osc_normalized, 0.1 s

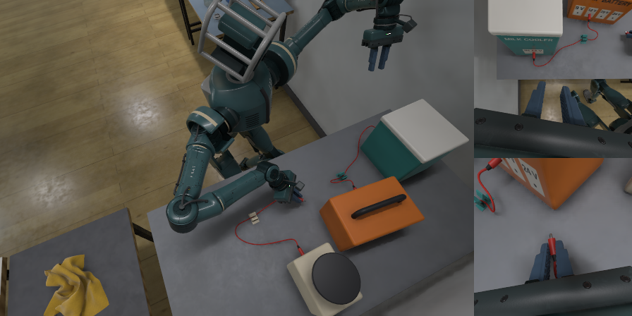R 425 -168 865, 57 22 -79, 37 -93 0, 11. L 402 299 1140, 32 -27 -91, -65 -76 0, 26. Base. Camera 471 -513 1745, -34 34 -88, 78 62 -6

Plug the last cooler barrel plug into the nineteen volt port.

[0.054, 0.068, 0.012, 0.001, 0.002, -0.208, 0.99, 0.000, 0.000, 0.000, 0.000, 0.000, 0.000, 0.53, 0.000, 0.000, 0.000]
